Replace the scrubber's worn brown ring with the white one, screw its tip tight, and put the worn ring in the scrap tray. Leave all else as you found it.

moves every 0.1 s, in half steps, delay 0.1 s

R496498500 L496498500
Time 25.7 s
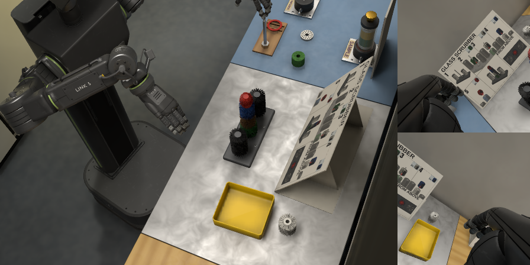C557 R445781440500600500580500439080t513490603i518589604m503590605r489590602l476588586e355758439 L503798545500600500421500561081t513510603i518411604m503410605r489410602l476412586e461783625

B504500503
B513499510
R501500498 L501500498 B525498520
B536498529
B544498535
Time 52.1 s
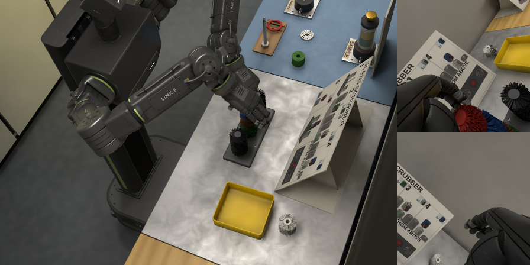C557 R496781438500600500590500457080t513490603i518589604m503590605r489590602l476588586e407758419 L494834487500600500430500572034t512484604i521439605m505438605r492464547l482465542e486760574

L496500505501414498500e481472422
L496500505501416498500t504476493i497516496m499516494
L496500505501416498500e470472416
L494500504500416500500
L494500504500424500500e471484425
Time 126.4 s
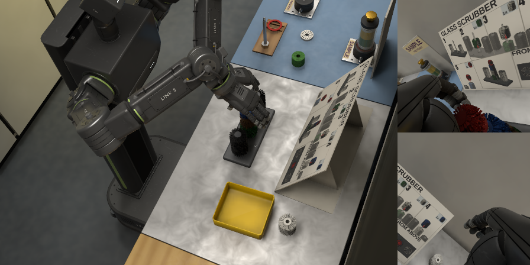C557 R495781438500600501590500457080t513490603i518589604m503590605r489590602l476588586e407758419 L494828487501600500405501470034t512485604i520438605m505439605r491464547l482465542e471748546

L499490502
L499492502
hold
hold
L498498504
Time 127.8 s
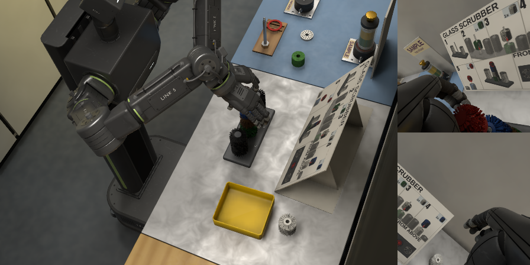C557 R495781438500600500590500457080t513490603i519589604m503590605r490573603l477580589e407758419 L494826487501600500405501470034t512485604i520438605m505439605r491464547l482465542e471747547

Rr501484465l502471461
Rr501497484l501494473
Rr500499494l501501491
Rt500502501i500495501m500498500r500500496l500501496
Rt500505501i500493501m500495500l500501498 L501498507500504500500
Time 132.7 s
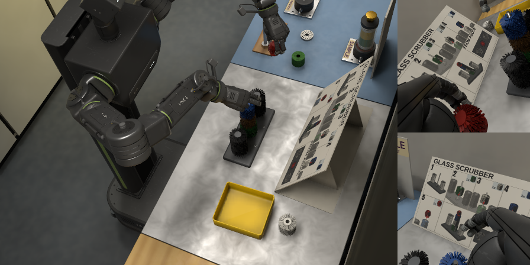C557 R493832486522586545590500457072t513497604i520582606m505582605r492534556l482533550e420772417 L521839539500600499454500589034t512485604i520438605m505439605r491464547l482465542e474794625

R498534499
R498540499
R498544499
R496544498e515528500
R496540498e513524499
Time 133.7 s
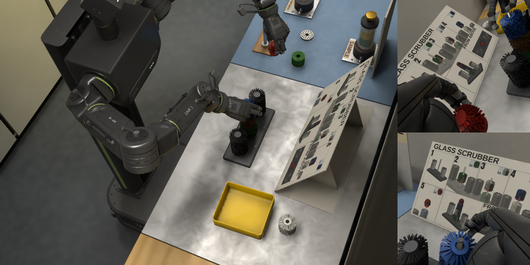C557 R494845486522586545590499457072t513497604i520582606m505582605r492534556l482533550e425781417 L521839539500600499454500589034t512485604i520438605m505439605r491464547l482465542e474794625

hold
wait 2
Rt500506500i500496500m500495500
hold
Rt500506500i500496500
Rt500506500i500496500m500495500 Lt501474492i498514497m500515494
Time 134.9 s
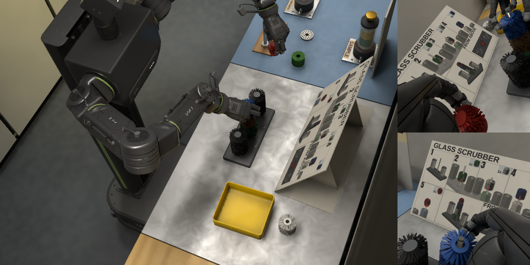C557 R494846486522586545590499457051t513509604i519573606m505572605r492534556l482533550e425781417 L521839539500600499454500589034t511486604i520439605m505439605r491464547l482465542e474794625

Rt500499500i500496500m500495500
Ri500496500m500498500
Ri500496500m500500499
Ri500495500m500501500
Ri500498500 Lt503473493i499512497
Rt500509500i500497500m500495500r500500499l500500499
Rt501518498i500494499m500491498r500500497l500500498
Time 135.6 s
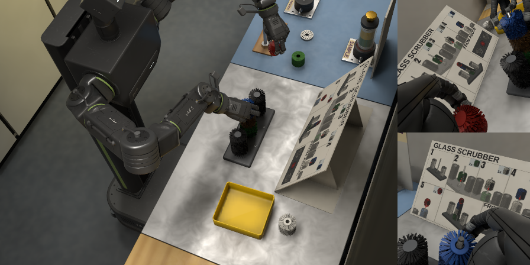C557 R494846486522586545590500457047t513507604i520566606m505568605r492534556l482533550e425781417 L521839539500600500454500589034t511486604i520439605m505439605r491464547l482465542e474794625

Rt501524496i499490498m500489497l501500498
Rl501500498
Rt501523496i499488498m500489497r500500498l501500498
Rr500500498
Rr500500498l500500498
Rr500500498l500500498 Lt504472492
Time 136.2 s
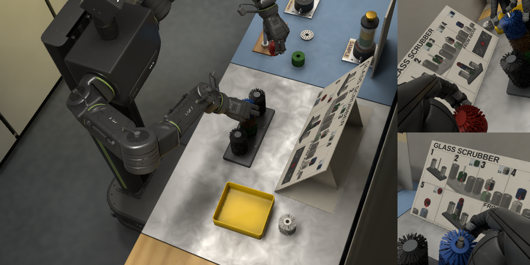C557 R494846486522586545590500457043t513510604i520566605m505566605r492533552l483533547e425781417 L521839539500600499454500589035t512486604i520439605m506439605r491464547l482465542e474794625

hold
Rr500500498l500501498
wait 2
Rt502522496r500501499l500501499
R498496499
R498492499
R498488499
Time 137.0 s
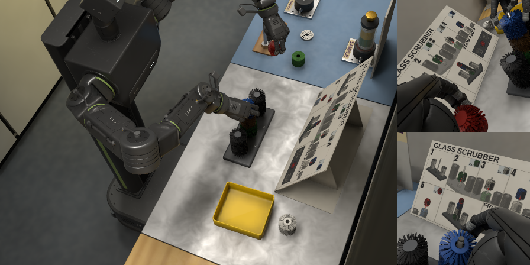C557 R494846486522586545590500457043t513510604i520566605m505566605r492534548l482535544e425781417 L521839539500600500454500589035t513486604i520439605m506439605r491464547l482465542e474794625

R498486499m500489498r500501499
R496484500
R496484500
R496482498
R498482499
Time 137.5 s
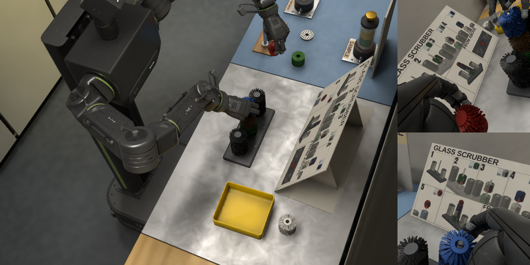C557 R494843486522586546590500457043t513510604i520566605m505566605r492535547l482535543e425780417 L521839539500600500454500589035t513486604i520439605m506439605r491464547l482465542e474794625

R498482499
R497482501t502523496r499501499
R497482501
R496482498
R496482498
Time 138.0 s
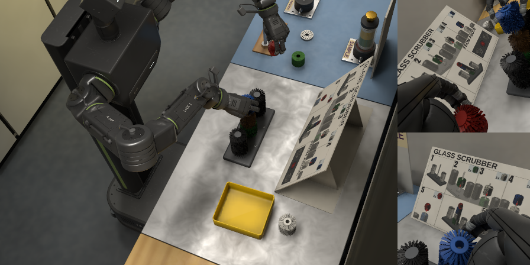C557 R494840486522586545590500457043t513510605i520566605m505566605r491536547l482535543e424778417 L521839539500600500454500589035t513486604i520439605m506439605r491464547l482465542e474794625

R496482498
R497484501e497488503
R498484499e496484505
R498484499
R498482499
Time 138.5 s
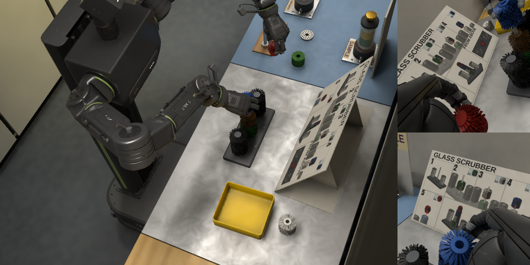C557 R494837486522586545590500457043t513510605i520566605m505565605r491536547l482535543e423775417 L521839539500600500454500589035t513486604i520439605m506439605r491464547l482465542e474794625

R496482498
R496482498
R496482498
R498484499
R498484499
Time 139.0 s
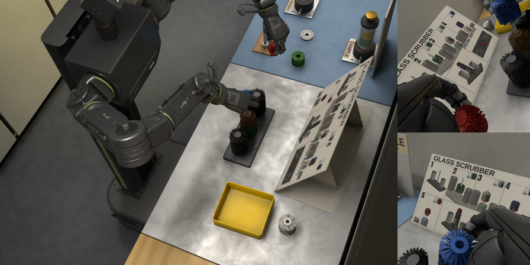C557 R494834486522586546590500457043t513510605i520566605m505565605r491536547l482535543e421773417 L521839539500600500454500589035t513486604i520439605m506439605r491464547l482465542e474794625

R498484499
R496484500
R496484500
R496484498
R496484498
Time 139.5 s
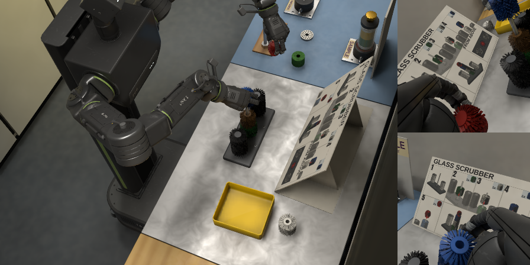C557 R494831486522586545590500457043t513510605i520566605m505565605r491536547l482535543e420772418 L521839539500600500454500589035t513486604i520439605m506439605r491464547l482465542e474794625

R496482498
R496482498
R496482498
R496484498
R498486499
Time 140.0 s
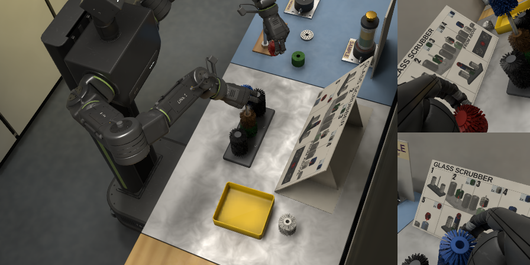C557 R494828486522586546590500457043t513510605i520566605m505565605r491536547l482535543e419770418 L521839539500600499454500589035t513486604i520439605m506439605r491464547l482465542e474794625

hold
hold
hold
hold
R489498491
R480498481e478498484
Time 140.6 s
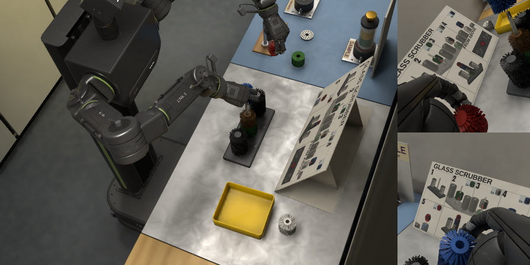C557 R494826486522586545590500457043t513510605i520566605m505565605r491536547l482535543e419769418 L521839539500600500454500589035t513486604i520439605m506439605r491464547l482465542e474794625

R467496464e462498473
R457496452e446502464
R444496437e427508452
R433498426e410516445
R427500421e399524442
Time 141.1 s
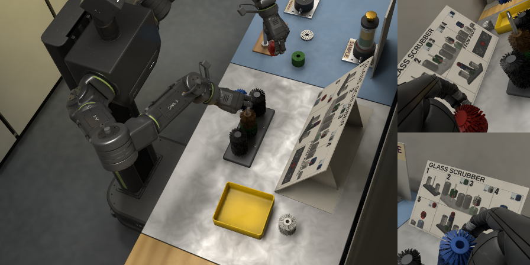C557 R488826480523586545590499457043t513510605i520566605m505565605r491536547l482535543e411769412 L521839539500600499454500589035t513486604i520439605m506439605r491464547l482465542e474795625

R426504419e393532446
R428516420e393542450
R432528424e399550457
R441544429
R448558437
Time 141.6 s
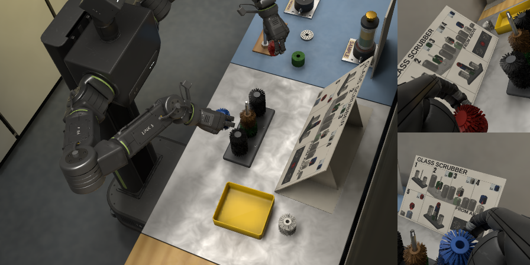C557 R474827464523586546590499457043t513510605i520566605m505565605r491536547l482535543e389776402 L521839539500600499454501589035t513486604i520439605m506439605r491464547l482465542e474794625

R454574444e433578474
R458586450e437584475
R461594458e448586485
R465598464e458578491
R471602470e470562494
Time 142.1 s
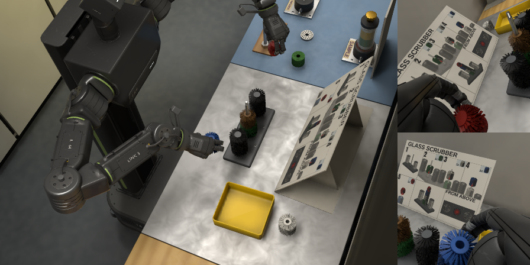C557 R465842453522586546590499457043t513510605i520566605m505565605r491536547l482535543e375792397 L521839539500600499454500589035t513486604i520439605m506439605r491464547l482465542e474794625

R477604477e484558497
R484606487
R492606494
R496594500
R497584501
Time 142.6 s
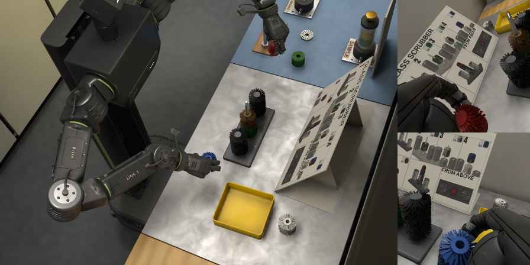C557 R461863449522586546590499457043t513510605i520566605m505565605r491536547l482535543e372803396 L521839539500600500454500589035t513486604i520439605m506439605r491464547l482465542e474795625

R497566501
R496550500
R496530500
hold
hold
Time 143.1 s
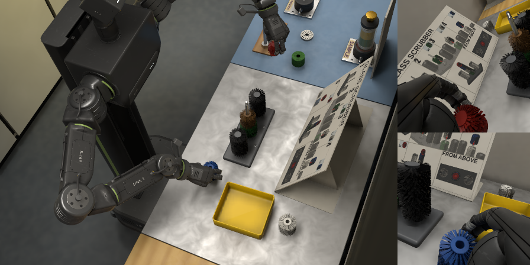C557 R461876449522586546590500457043t513510605i520566605m505565605r491536547l482535543e375809396 L521839539500600500454500589035t513486604i520439605m506439605r491464547l482465542e474795625

R500500500
hold
Lm499514495
hold
R497502501
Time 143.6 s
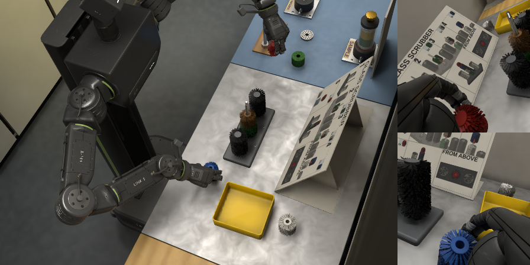C557 R461877449522586546590500457043t513510605i520566605m505565605r491536547l482535543e376809396 L521839539500600500454500589034t513486604i520439605m505439605r491464547l482465542e474795625

R497504501
R497506501
R498506499
hold
R498504499
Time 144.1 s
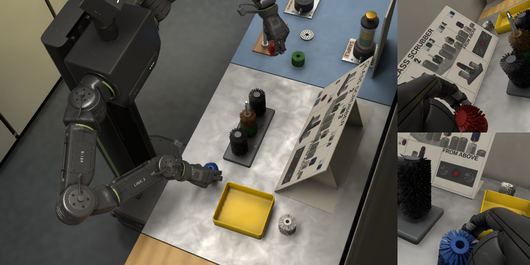C557 R461878449522586546590500457043t513510605i520566605m505565605r491536547l482535543e376810396 L521839539500600500454500589034t513486604i520439605m505439605r491464547l482465542e474795625

R497504501
R497504501
R499504502
R499506502
R499506502
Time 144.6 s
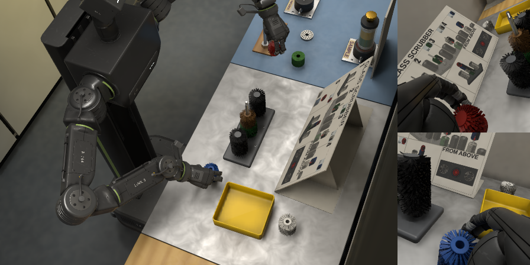C557 R461879449522586546590499457043t513510605i520566605m505565605r491536547l482535543e376811396 L521839539500600500454500589034t513486604i520439605m505439605r491464547l482465542e474795625

R497506501
R497504501
R497504501
hold
R498498499
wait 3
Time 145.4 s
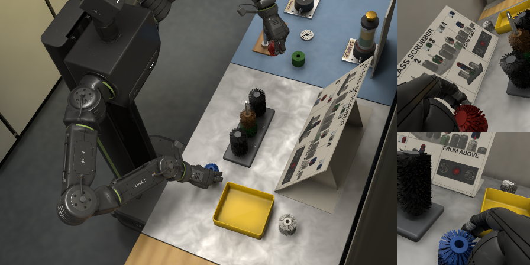C557 R461880449522586546590500457043t514510605i520566605m505565605r491536547l482535543e377811396 L521839539500600500454500589034t513486604i520439605m505439605r491464547l482465542e474795625

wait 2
Rt500513499i499493500m500494499
Rt500501500i500499500m500499500
Rt500499500i500501500m500501500
Rt500499500i500502500m500502500
Rt500499500i500502500m500502500
Rt500498500i500503500m500503500
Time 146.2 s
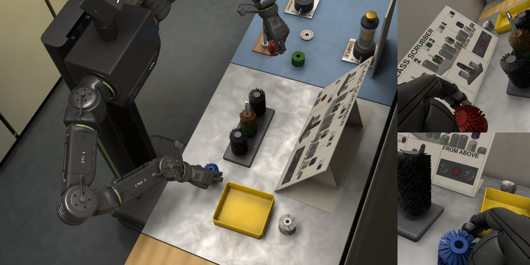C557 R461880449522586546590499457047t514508605i520568606m505567606r491536547l482535543e377811396 L521839539500600500454500589034t513486604i520439605m505439605r491464547l482465542e474795625

Rt500493500i500507500m500508500r500500501l500499502
Rt499489500i500512500m500513500r500498505l500499503
Ri500512500m500512500r500499504
Rr500499506l501498503
Rl501499503
Rr500499504
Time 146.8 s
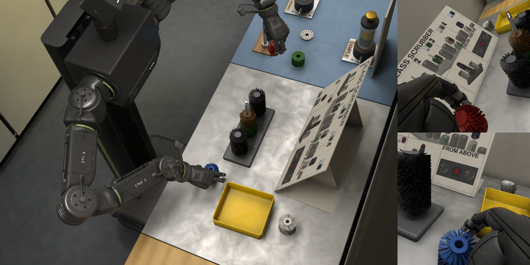C557 R461880449522586546590500457072t513497605i520582606m505581606r491534551l481534546e377811396 L521839539500600500454500589034t513486604i520439605m505439605r491464547l482465542e474795625

Rr500500502
Rl500500501
Rl500500501
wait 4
R499500502
hold
hold
hold
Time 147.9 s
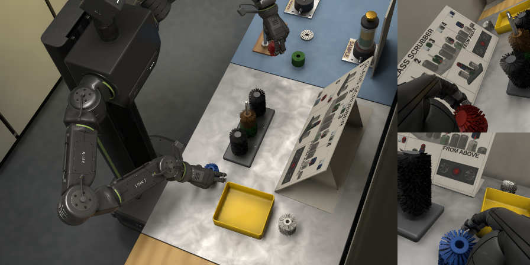C557 R461880449522586546590500457073t513496605i520583606m505582606r491534555l482533550e377811396 L521839539500600500454500589034t513486604i520439605m505439605r491464547l482465542e474795625

R497488501 Lt502472492m500513496
R497476501
R497460501
R497446501
R497428501
R497414503
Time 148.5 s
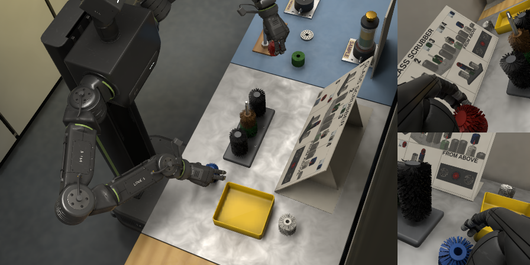C557 R461875449522586545590499457073t513496605i520583606m505582606r491534555l482533550e375809396 L521839539500600500454500589034t512486604i520439605m505439605r491464547l482465542e474795625

R497406501
R499404502
R500406504e486462503
R505410509
R512422518
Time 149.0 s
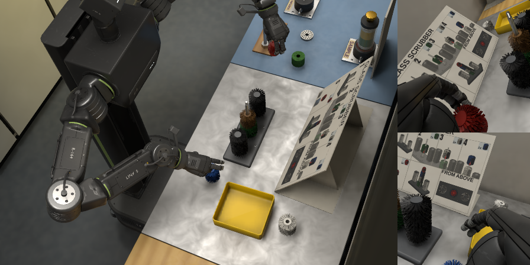C557 R461857449522586545590499457073t513496605i520583606m505582606r491534555l482533550e370803396 L521839539500600500454500589034t512486604i520439605m505439605r491464547l482465542e474795625

R522436531
R535456545
R545472558
R554486566
R558494574e621476521
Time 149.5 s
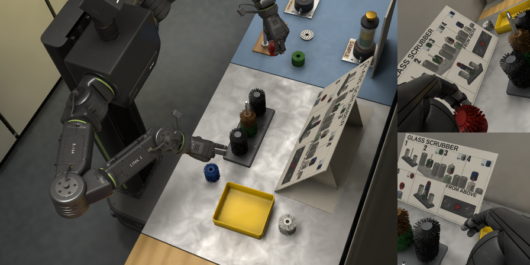C557 R466845455522586545590500457073t513496605i520583606m505582606r491534555l482533550e379796396 L521839539500600500454500589034t512486604i520439605m505439605r491464547l482465542e474795625

R561496578e623476528
R561496578e620480535
R562496580e617484543
R562498580e611490547
R563500581e607494554
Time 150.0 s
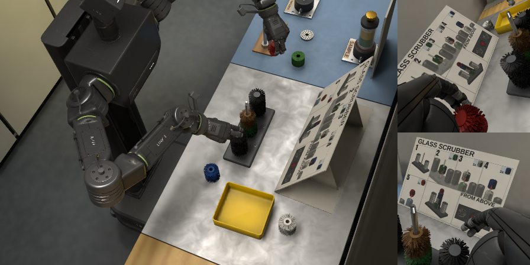C557 R479845470522586545590500457073t513496605i520583606m505582606r491534555l482533550e403791401 L521839539500600500454500589034t512486604i520439605m505439605r491464547l482465542e474795625

R562506580e601500558
R555514571e588510554
R544526555e568518544
R526538535
R513544516
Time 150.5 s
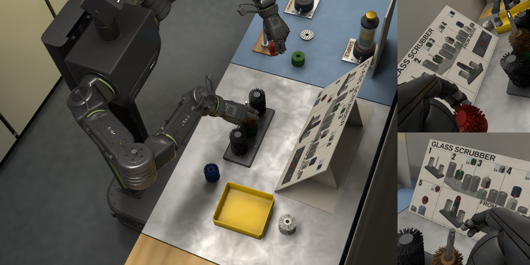C557 R492847485522586545590500457073t513496605i520583606m505582606r491534555l482533550e423791412 L521839539500600500454500589034t512486604i520439605m505439605r491464547l482465542e474795625

R505544504
R500536500
R499524497
hold
hold
